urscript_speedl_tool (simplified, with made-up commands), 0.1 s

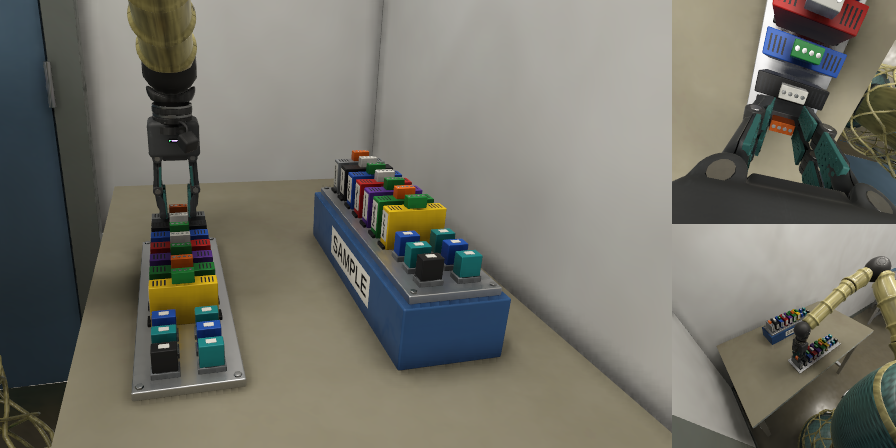R -258 340 928, 0 100 0, -96 0 -28, 35. Base. Camera 435, 2 37 93, 100 -5 0

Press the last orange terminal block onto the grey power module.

speedl(in_tool([0.000, 0.000, 0.000, 0.00, 0.00, 0.00]), a=5)
rq_move(162)
set_base([0.000, 0.000, 0.00])
